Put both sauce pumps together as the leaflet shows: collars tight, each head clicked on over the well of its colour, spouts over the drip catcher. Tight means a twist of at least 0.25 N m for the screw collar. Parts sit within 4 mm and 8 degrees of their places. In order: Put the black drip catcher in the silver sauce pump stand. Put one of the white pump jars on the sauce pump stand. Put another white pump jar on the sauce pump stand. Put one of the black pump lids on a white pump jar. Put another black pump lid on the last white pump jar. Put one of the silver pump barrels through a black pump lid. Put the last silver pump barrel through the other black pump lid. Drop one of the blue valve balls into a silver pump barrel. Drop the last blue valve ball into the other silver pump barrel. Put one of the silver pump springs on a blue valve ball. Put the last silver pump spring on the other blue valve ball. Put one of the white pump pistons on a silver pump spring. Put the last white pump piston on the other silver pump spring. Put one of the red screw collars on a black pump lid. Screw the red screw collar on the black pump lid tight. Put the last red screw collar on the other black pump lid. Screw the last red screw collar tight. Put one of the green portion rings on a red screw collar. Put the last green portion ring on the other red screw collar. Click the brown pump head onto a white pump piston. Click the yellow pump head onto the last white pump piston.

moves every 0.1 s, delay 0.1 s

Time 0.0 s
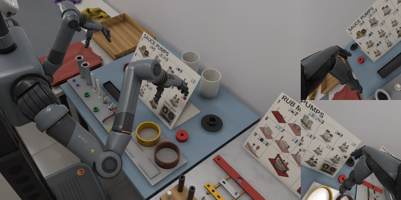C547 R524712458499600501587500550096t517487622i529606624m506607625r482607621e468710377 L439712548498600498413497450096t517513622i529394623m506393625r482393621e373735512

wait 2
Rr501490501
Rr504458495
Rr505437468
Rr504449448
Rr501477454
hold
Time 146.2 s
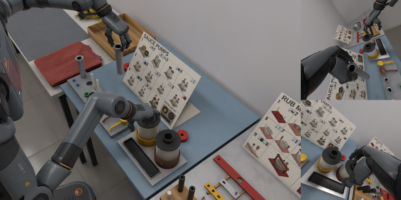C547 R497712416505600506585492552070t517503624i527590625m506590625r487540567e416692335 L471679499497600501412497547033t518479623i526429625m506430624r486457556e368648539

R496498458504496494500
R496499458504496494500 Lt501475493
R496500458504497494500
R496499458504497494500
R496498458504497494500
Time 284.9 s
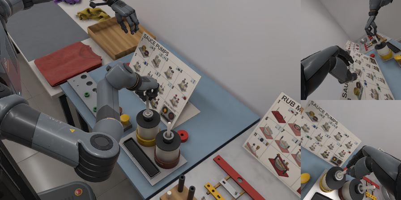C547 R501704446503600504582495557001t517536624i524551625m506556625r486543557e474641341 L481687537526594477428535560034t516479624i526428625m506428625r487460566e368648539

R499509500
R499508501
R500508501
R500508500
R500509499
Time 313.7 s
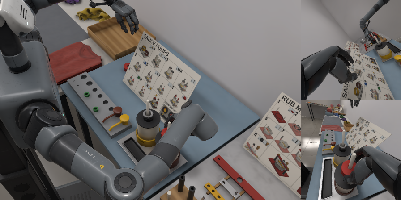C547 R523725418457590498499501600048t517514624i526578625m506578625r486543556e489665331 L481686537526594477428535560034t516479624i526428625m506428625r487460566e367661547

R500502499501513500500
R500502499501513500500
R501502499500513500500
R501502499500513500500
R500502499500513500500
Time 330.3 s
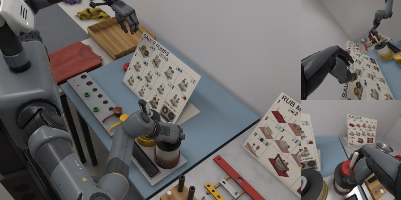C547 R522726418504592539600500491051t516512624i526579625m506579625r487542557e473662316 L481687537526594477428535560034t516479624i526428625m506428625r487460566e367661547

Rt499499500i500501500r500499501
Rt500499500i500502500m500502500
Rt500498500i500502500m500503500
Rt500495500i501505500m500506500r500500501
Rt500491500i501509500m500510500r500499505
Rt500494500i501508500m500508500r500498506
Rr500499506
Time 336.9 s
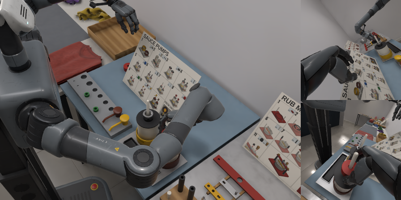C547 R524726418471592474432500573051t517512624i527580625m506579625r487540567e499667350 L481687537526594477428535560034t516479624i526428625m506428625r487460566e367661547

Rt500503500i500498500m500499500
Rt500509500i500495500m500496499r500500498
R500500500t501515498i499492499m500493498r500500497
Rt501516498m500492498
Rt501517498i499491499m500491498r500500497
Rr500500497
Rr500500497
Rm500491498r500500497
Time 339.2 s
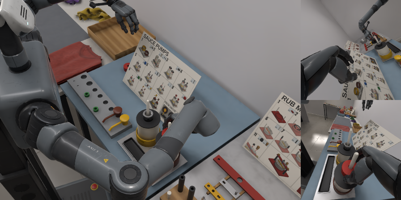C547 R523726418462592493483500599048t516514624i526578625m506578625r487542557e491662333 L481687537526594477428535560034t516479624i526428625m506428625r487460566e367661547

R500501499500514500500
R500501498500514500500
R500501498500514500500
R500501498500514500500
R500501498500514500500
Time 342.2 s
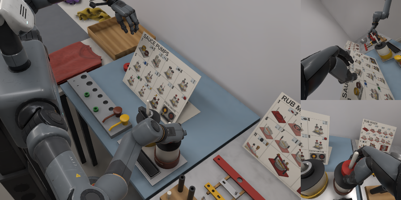C547 R522726417492592538598500520048t517514623i526578625m506578624r486543556e470655314 L481687537526594477428535560034t516479624i526428625m506428625r487460566e367660547

R499501499499514500500
R499502500500514500500
R500502500500512500500
R500501500500508500500
R500501500499504500500
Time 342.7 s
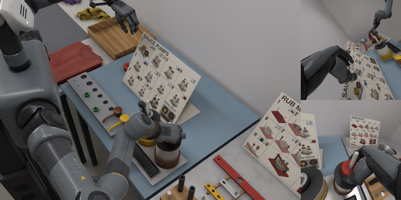C547 R522726418503592539600500493048t517514623i526578625m506578624r486543556e473661316 L481687537526594477428535560034t516479624i526428625m506428625r487460566e367660547

hold
R500501500500501501500
hold
hold
Rt501513499i500493499m500493499
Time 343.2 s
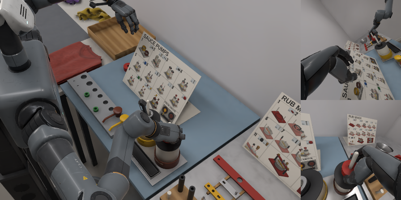C547 R522726418504592539600500490050t517512624i526579625m506579625r486543556e474661316 L481687537526594477428535560034t516479624i526428625m506428625r487460566e367660547

Rt500505500i500498500m500497500
Rt500499500i500501500m500501500
Rt500499500m500501500
Rt500499500i500502500m500502500
Rt500498500i500502500m500502500
Rt500495500i501506500m500505500r500500501
Rt500491500i501510500m500509500r500499505
Rt500493500i501508500r500497507
Rt500496500r500498507
Rr500499505
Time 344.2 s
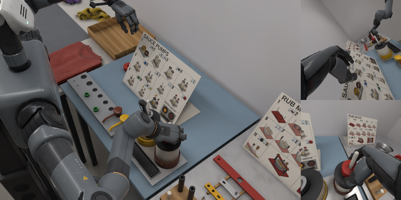C547 R522727418503592539600500490069t517504624i527589625m506589625r487541562e474661316 L481687537526594477428535560034t516479624i526428625m506428625r487460566e367660547

Rr500500503
Rr500500502
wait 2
R500500499500496500500
R501500500500492500500
R501500500500488500500
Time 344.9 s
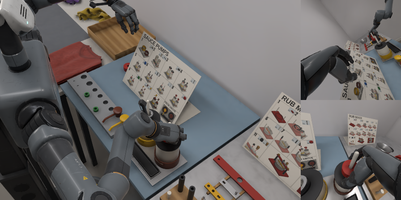C547 R522727418503592539600500493070t517503624i527590625m506590625r487540566e473661316 L481687537526594477428535560034t516479624i526428625m506428625r487460566e367660547

R501500500500484500500
R501500500500482500500
R501500500500482500500
R501499500500483500500
R501499500500483500500
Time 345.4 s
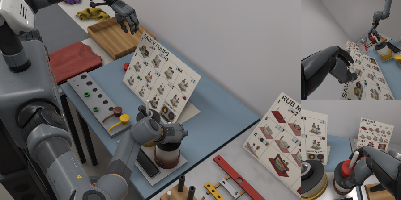C547 R522727418491592537598500521070t517503624i527590625m506590625r487540566e470655314 L481687537526594477428535560034t516479624i526428625m506428625r487460566e367660547

R501499500500483500500
R501499500501483500500
R501500500500483500500
R501500500500482500500
R502500500500482500500
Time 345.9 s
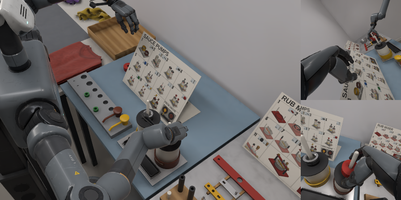C547 R522727417479592532584500554070t517503624i527590625m506590625r487540566e471651315 L481687537526594477428535560034t516479624i526428625m506428625r487460566e367660547

R502499500500483500500
R501500501499483500500
R500500501499482500500e511497508
R500499501500482500500
R500499501500482500500
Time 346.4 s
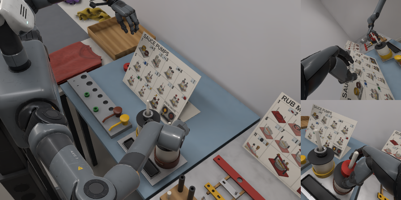C547 R523726417470592524563500578070t517503624i527590625m506590625r487540566e476649319 L481687537526594477428535560034t516479624i526428625m506428625r487460566e366660547

R500500501500482500500
R501499501500482500500
R500499501500482500500
R500500501500482501500
R500500501500482501500
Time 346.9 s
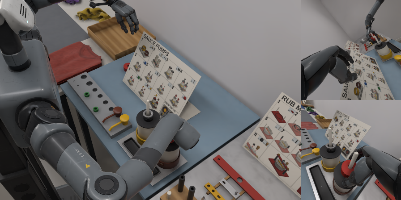C547 R523726417464592514537500593070t517503624i527590625m506590625r487540566e481653322 L481687537526594477428535560034t516479624i526428625m506428625r487460566e366660547

R500500501500483500500
R500500501500483500500
R500500501500483500500
R500500501500482500500e513506515 Le500499500
R500499501500482500500
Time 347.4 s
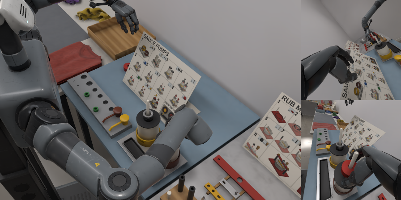C547 R523726417461592501502499600070t517503624i527590625m506590625r487540566e488659330 L481687537526594477428535560034t516479624i526428625m506428625r487460566e366660547

R500499501499483500500
R500500501499483500500
R500500502500483500500
R500500502500483500500
R499501501500482500500
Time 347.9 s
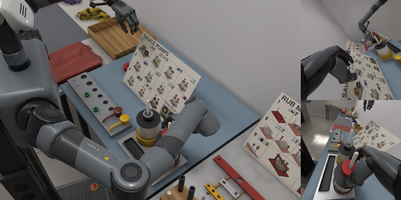C547 R524726417462592490473500596070t517503624i527590625m506590625r487540566e493662337 L481687537526594477428535560034t516479624i526428625m506428625r487460566e366660547

R499500501500482500500
R500500501499483500500
R500499501499483500500e509500518
R499500501500485500500
R499499501500489500500
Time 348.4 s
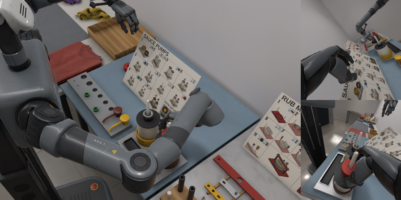C547 R524726418468592478443500582070t517503624i527590625m506590625r487540566e498665346 L481687537526594477428535560034t516479624i526428625m506428625r487460566e366660547

R500499500500492500500
R500500500500495500500
hold
R499500500500499500500
hold
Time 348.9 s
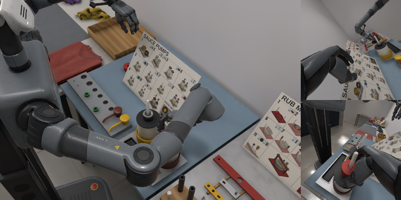C547 R524726418471592474432500574070t517503624i527590625m506590625r487540566e500665350 L481687537526594477428535560034t516479624i526428625m506428625r487460566e367661547

hold
Rt500503500i500497500m500497500
Rt500505500i500495500m500495500
Rt500505500m500495500
Rt500505500i500495500m500495500
Rt500505500i500495500m500495500
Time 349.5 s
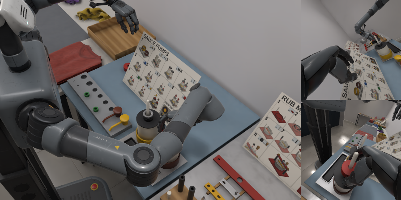C547 R524726418471592474432499573061t517507624i527585625m506585625r487540566e499665350 L481687537526594477428535560034t516479624i526428625m506428625r487460566e367661547

Rt500505500i500495500m500495500
Rt500504500i500495500m500495500
Rt500504500i500495500m500495500
Rt499500500i500499500m500499500
Rt500506500i500498500m500498499r500500499
Rt501513499i500495500m500495499r500500497
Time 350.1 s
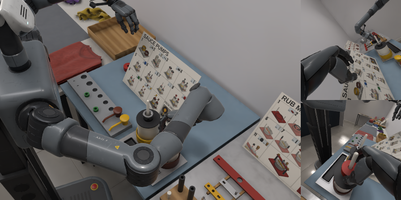C547 R524726418471592474432499573051t517512624i527579625m506579625r487540566e500665350 L481687537526594477428535560034t516479624i526428625m506428625r487460566e367661547

Rt501517498i499493499m500493498
Rr500500497
R500500500500501500500t501517498i499491499m500491498r500500497
R500500500500503500500
R500500500500506500500r500500497
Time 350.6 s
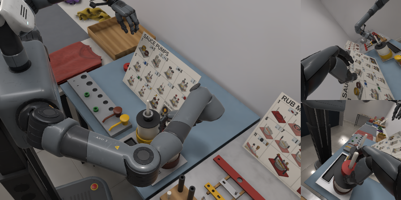C547 R524726418471592474433500574048t516514624i526579625m506578624r487541562e499665350 L481687537526594477428535560034t516479624i526428625m506428625r487460566e367661547

R500500500500510500500
R501501499500513500500t502517498r500501497
R501501499500514500500
R501501499500514500500
R500501499500514500500r500501498
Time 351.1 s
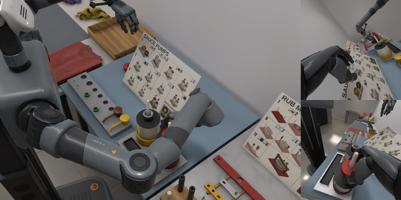C547 R524726418466592480450500586048t516514624i526578625m506578624r487541558e497665345 L481687537526594477428535560034t516479624i526428625m506428625r487460566e367661547

R500501499500514500500
R500501499500514500500
R500501498500514500500e492493486
R500501498500514500500
R500501498500514500500
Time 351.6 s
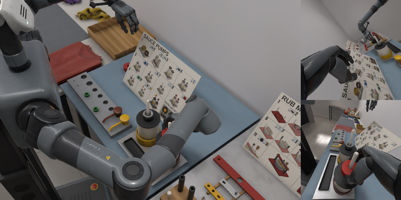C547 R524726418462592490476500597048t516514624i526578625m506578624r486542556e493662336 L481687537526594477428535560034t516479624i526428625m506428625r487460566e367660547

R500501499500514500500
R500501499500514500500
R500501499500514500500
R500501499500514500500
R500502499500514500500
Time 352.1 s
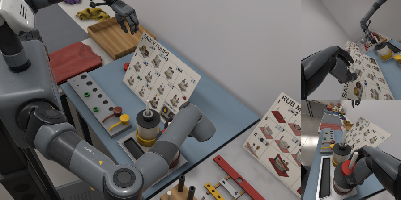C547 R523726417461592500502500600048t516514624i526578625m506578624r486542556e488659330 L481687537526594477428535560034t516479624i526428625m506428625r487460566e367660547

R500502499500514500500
R500501499500514500500
R499501499500514500500t503517498r500501500
R499501499500514500500
R499501499500514500500e491489492
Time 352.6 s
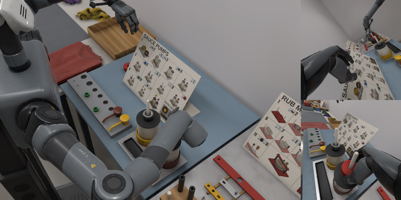C547 R523726417462592510525500597048t517514624i526578625m506578624r486543556e484656325 L481687537526594477428535560034t516479624i526428625m506428625r487460566e367660547

R499501499500514500500
R499502499500514500500
R499502498500514500500
R499502499500514500500
R499502499499514500500
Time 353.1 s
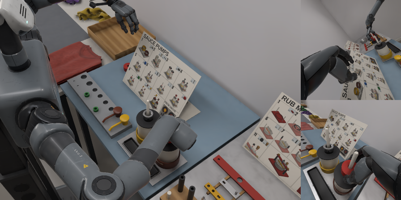C547 R523726417466592519549500587048t517514624i526578625m506578624r486543556e479652321 L481687537526594477428535560034t516479624i526428625m506428625r487460566e367660547

R499501499499514500500
R499502499500514500500
R499502499500514500500
R499502499500514500500
R499502500500514500500
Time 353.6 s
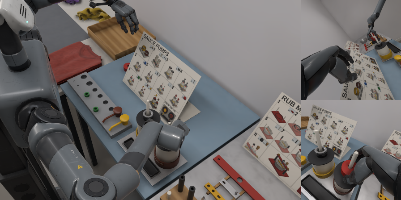C547 R523727417473592528572500570048t517513624i526578625m506578624r486543556e473649317 L481687537526594477428535560034t516479624i526428625m506428625r487460566e367660547

R499501500500514500500
R499501499500515500500
R499501499499515500500
R499501500499514500500
R500501500500514500500
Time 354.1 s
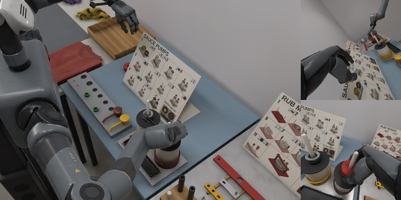C547 R522726417481592534587500549048t517513624i526578625m506578624r486543556e471650315 L481687537526594477428535560034t516479624i526428625m506428625r487460566e367660547

R500501499500514500500
R500501499500514500500
R500501500500514500500
R500501500500515500500
R500501500500515500500
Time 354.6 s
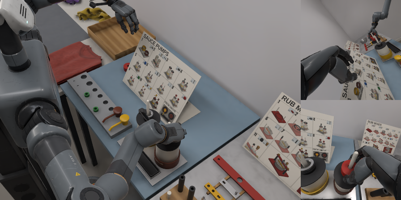C547 R522726417490592538597500524048t517513624i526578625m506578624r486543556e470654314 L481687537526594477428535560034t516479624i526428625m506428625r487460566e367660547

R500501500499514500500e505505502
R500501500499514500500
R500501500500514500500
R500501500500514500500t501517497m500493499
R501501500499511500500
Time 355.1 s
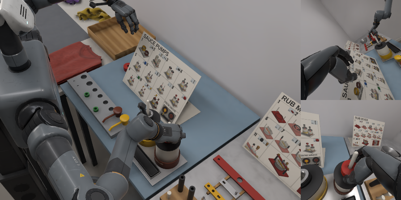C547 R522727418501592539600500498048t517513624i526578625m506578624r486543556e473657316 L481687537526594477428535560034t516479624i526428625m506428625r487460566e367660547

R501501500499508500500
R501501500500505500500
hold
hold
Rt501513499i500493499m500494499
Rt500504500i500498500m500498500
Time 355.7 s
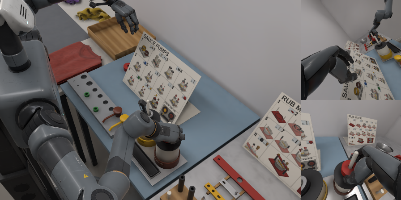C547 R522727418504592539600500491049t516513623i526578625m506578624r486543556e474659317 L481687537526594477428535560034t516479624i526428625m506428625r487460566e367660547

Rt500499500i500501500m500501500
Rt500499500i500502500
Rt500499500i500502500m500502500
Rt500498500i500503500m500503500
R500500500t500495500i501506500m500506500r500499502
Rt500491500i501509500m500510500r500499505
Rt500493500r500499505
Rt500497500r500499505
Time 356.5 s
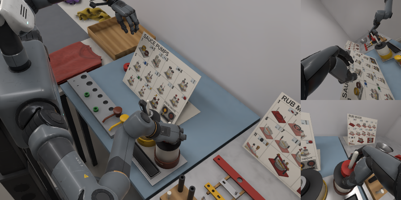C547 R522727418504592539600500491068t516504624i527589625m506589625r487542560e474659317 L481687537526594477428535560034t516479624i526428625m506428625r487460566e367660547

Rr500499505
Rr500499504
Rr500499503
hold
hold
R500500500500496500500
